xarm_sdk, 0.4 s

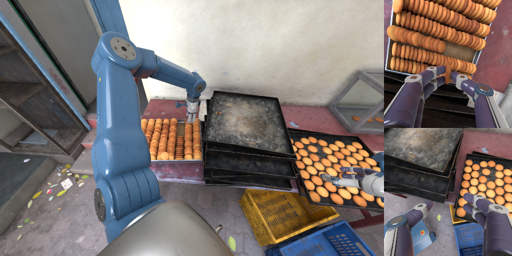R 624 -76 1009, 30 53 -79, 87 -50 0, 58, tips 0 -38 145, 12 37 147, -12 37 147. L 481 524 920, -5 18 -98, 44 89 14, 6, tips 0 13 146, 12 -11 147, -12 -11 147. Camera 129 62 1467, 43 53 -73, 77 -64 -1
right.set_servo_cartesian([624.4, -76.1, 1008.6, -179.7, -37.8, 59.8])
right.set_gripper_position(389)
right.move_thumb(0.0, -37.5, 145.3)
right.move_index(11.5, 37.2, 146.9)
right.move_middle(-11.5, 37.4, 146.9)
left.set_servo_cartesian([481.3, 524.4, 919.5, 172.2, -7.1, 154.6])
left.set_gripper_position(43)
left.move_thumb(0.0, 12.9, 145.6)
left.move_index(11.5, -10.8, 146.7)
left.move_middle(-11.5, -10.5, 147.0)

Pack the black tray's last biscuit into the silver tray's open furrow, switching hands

right.set_servo_cartesian([624.4, -75.9, 1008.5, -179.7, -37.9, 59.8])
right.move_thumb(0.0, -37.5, 145.2)
right.move_index(11.5, 37.1, 147.0)
right.move_middle(-11.5, 37.6, 146.9)
left.set_servo_cartesian([468.3, 526.1, 897.6, 172.1, -12.2, 143.8])
left.set_gripper_position(0)
left.move_thumb(0.0, 3.6, 141.9)
left.move_index(11.5, -3.8, 144.0)
left.move_middle(-11.5, -3.3, 144.3)
